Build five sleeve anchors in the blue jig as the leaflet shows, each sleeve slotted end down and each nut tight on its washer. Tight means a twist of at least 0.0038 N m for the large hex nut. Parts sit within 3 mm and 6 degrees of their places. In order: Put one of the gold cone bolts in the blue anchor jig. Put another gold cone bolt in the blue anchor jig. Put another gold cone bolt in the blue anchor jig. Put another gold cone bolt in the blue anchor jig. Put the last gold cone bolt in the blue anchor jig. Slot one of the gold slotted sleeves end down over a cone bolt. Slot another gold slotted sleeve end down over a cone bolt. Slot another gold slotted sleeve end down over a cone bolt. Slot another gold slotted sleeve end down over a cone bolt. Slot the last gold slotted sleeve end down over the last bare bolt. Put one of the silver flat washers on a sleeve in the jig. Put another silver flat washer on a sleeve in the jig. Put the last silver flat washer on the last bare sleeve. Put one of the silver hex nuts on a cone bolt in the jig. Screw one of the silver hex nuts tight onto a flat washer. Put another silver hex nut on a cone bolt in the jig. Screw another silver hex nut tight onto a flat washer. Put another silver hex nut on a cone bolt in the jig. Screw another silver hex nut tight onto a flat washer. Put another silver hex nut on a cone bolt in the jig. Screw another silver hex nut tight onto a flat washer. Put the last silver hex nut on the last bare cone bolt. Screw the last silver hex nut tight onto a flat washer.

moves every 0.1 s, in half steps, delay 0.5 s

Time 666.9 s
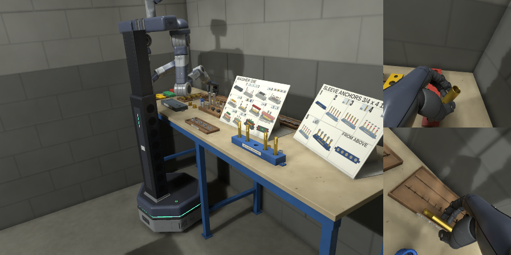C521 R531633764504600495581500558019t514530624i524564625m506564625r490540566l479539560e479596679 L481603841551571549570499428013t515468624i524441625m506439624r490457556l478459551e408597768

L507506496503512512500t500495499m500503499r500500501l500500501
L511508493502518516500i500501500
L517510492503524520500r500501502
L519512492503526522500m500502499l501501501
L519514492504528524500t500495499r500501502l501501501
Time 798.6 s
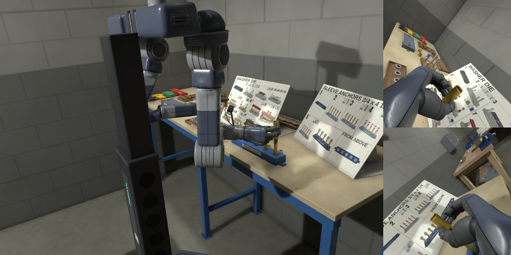C521 R579610518589512545545497411014t515532624i524561625m506561626r490543556l478542551e507597446 L538597607586519547547507412015t514468624i523437625m506438625r490458558l478459552e435592533

R498520499
R500520498
R500522498
R500522498
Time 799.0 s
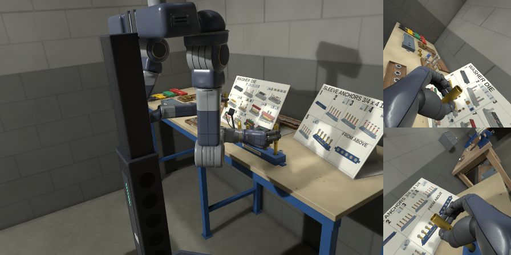C521 R579615517589512545545498411014t515532624i524561625m506561626r490543556l478542551e507597447 L538597607586519547547507412015t514468624i523437625m506438625r490458558l478459552e435592533

R498520500
R498520499
R498518499
R498514499
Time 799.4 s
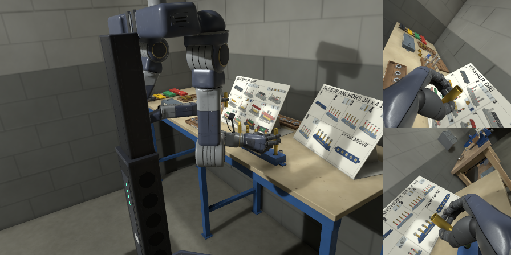C521 R579619517589512545545498411014t515532624i524561625m506561626r490543556l478542551e508597448 L538597607586519547547507412015t514468624i523437625m506438625r490458558l478459552e435592533

R498512499t502510497i498495498m500494497
R498512499
R498510500
R498510499
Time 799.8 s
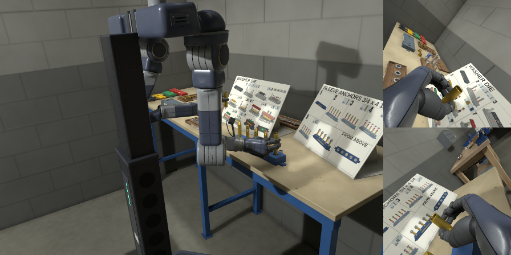C521 R579624517589512545545498411014t515532624i524561625m506561626r490543556l478542551e509597449 L538597607586519547547507412015t514468624i523437625m506438625r490458558l478459552e435592533

R498510499
R498510499
R498508499
R498504499
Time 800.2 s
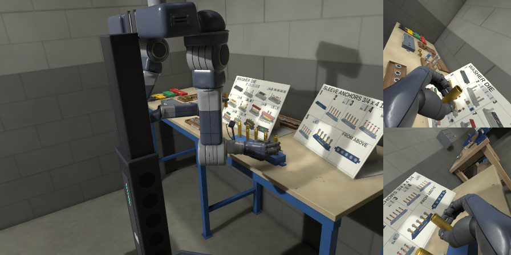C521 R579627517589512545545498411014t515532624i523561625m506560625r490543556l478542551e510597450 L538597607586519547547507412015t514468624i523437625m506438625r490458558l478459552e435592533

R498502499
Ri500496499m500495498
hold
hold
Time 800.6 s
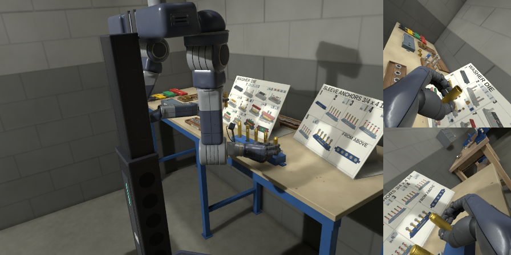C521 R579630517589512545545498411014t515532624i523561625m506560625r490543556l478542551e510597451 L538597607586519547547507412015t514468624i523437625m506438625r490458558l478459552e435592533

hold
R500500498
hold
R498500500
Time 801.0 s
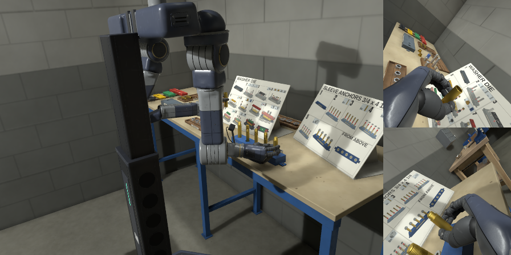C521 R579631518589512545545498411014t515532624i523561625m507561625r490543556l478542551e510597452 L538597607586519547547507412015t514468624i523437625m506438625r490458558l478459552e435592533

R498500500
Rt500507498i500497499m500496499
Rt500502500i500499500m500499500
Rt500499500i500501500m500501500
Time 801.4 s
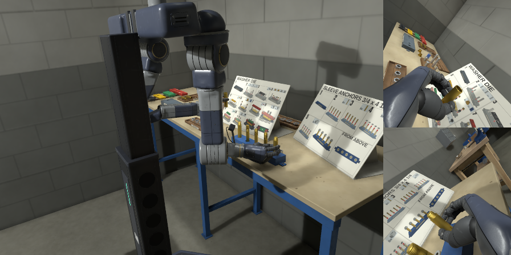C521 R579631517589512545545498411014t516532624i523561625m507561625r490543556l478542551e510597452 L538597607586519547547507412015t514468624i523437625m506438625r490458558l478459552e435592533

Rt500498500i500502500m500502500
Rt500497500i500504500m500503500
Rt500496500i500505500m500504500
Rt500496500m500506500r500498503l501498502
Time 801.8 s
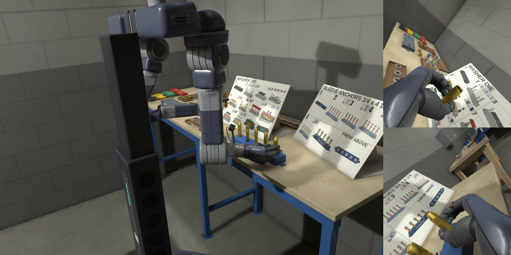C521 R579631518589512545545498411014t515532624i523562625m507561626r490543556l478542551e511597452 L538597607586519547547507412015t514468624i523437625m506438625r490458558l478459552e435592533

Rr500499503l500499503
Rm499502500r500498507l501498506
Rr500499505l500500504
R497498497t500497500i500503501m500502500r500500504l500500502
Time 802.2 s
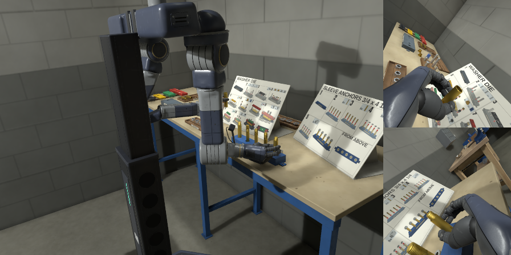C521 R579631518589512545545498411020t515529625i523565625m507564626r490543556l478542551e511597452 L538597607586519547547507412015t514468624i523437625m506438625r490458558l478459552e435592533

R493496496r500500502l500500502
R488494493t500497500i500503500m500503500r500500502
R481490490
R476488487r500500501l500500501
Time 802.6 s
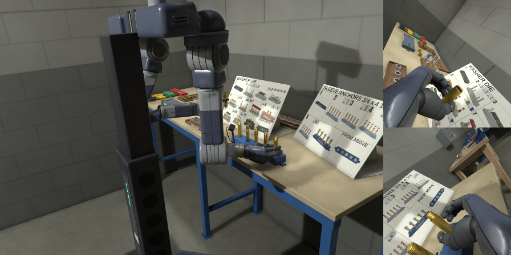C521 R579631518589512545545498411027t515526625i523568625m507569626r490541562l478540556e511597452 L538597607586519547547507412015t514468624i523437625m506438625r490458558l478459552e435592533

R471484482
R468478479500500502500
R470468476499500502500l501499501
R472460476497500505500
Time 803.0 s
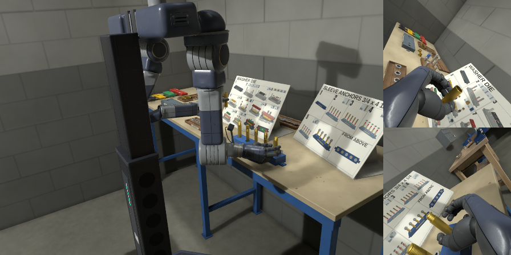C521 R577630516589512545545498411034t515522625i523571625m506571626r490541565l478540558e509597450 L538597607586519547547507412015t514468624i523437625m506438625r490458558l478459552e435592533

R475452473497502507500
R481448472496502509500m500499500
R497450470493500514500e483488463
R517456469492500516500t500501500
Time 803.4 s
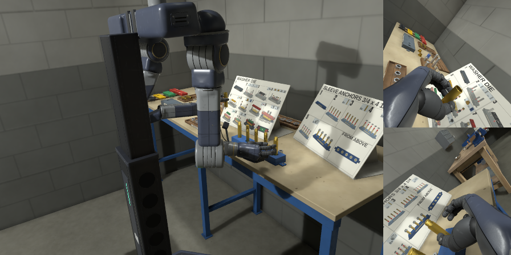C521 R571626513588514545545498411034t515522625i523571625m506572626r490541565l478540559e507597446 L538597607586519547547507412015t514468624i523437625m506438625r490458558l478459552e435592533

R542466470490502521500i500499500
R560474467487502526500i500501500m500499500
R570478467486502528500t500505499i500498500m500497499l500500499
R575482468486502528500t500502500i500497500m500498500l500501500
